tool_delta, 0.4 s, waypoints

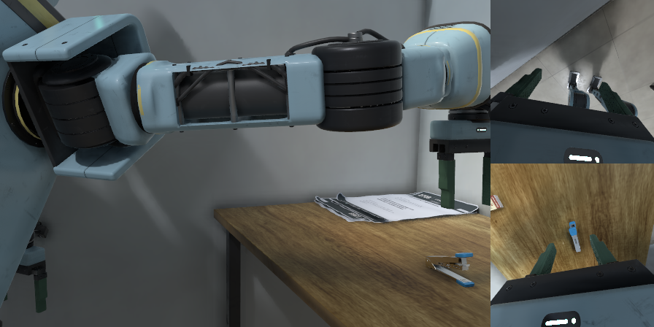R 343 169 793, 2 100 -5, -96 0 -29, 65. L -485 460 1087, 0 100 0, 89 0 -46, 110. Camera 1055, 0 14 99, 100 0 0

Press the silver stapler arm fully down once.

R499500495500500500504 L500500500
